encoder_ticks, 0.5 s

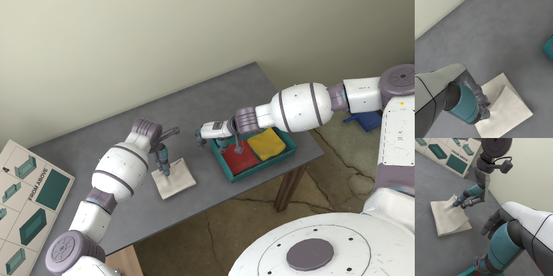R joints 112 56 -115 113 53 -30 39, 680 -167 875, 5 5 -100, 78 62 7, 51, tips 21 22 153, 30 94 155, 6 94 154. L joints 87 24 -78 79 65 -85 48, 722 20 804, -57 6 -82, -81 8 58, 0, tips 19 -45 154, 30 -60 154, 6 -60 154. Torso joints 482. Base. Camera 112 144 2007, 46 -24 -85, -51 -86 -4
3324,2688,736,3328,2651,1709,2493,51,21,22,153,30,94,155,6,94,154,3034,2317,1158,2945,2790,1080,2592,0,19,-45,154,30,-60,154,6,-60,154,482,0,0,2048

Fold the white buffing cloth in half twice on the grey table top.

3325,2689,736,3329,2653,1709,2491,51,21,23,153,30,94,155,6,93,154,3041,2247,1166,2779,2855,1037,2497,0,22,-60,150,29,-54,151,6,-58,153,482,0,0,2048
